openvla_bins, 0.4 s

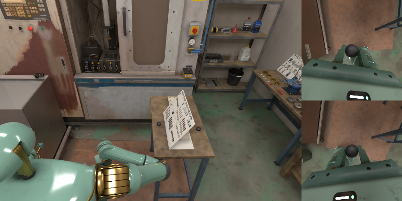R -262 361 1071, -20 56 80, 87 -28 41, 37. L -574 378 1031, 5 54 84, 97 18 -17, 37. Base. Camera 1991, 3 -80 -61

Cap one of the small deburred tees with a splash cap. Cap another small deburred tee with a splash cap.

128 128 128 128 128 128 2 128 128 128 128 128 128 1 152 130 128
